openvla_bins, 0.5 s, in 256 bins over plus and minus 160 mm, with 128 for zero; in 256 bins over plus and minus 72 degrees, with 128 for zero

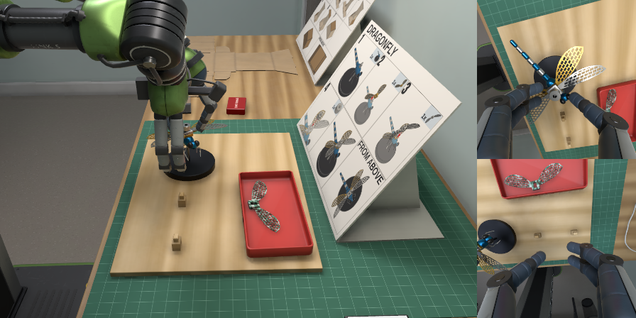R -103 -6 717, 0 84 54, 3 54 -84, 32, tips 0 -25 145, 12 24 147, -12 24 147. L -104 -73 896, 0 84 55, 96 15 -23, 40, tips 0 28 145, 12 -29 146, -12 -30 146. Base. Camera 544, 0 -84 -54

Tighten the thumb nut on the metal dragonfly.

128 128 128 128 128 128 66 128 128 128 128 128 128 128 128 128 127 125 127 128 100 110 80 128 128 128 128 128 128 128 128 128 128 128 128
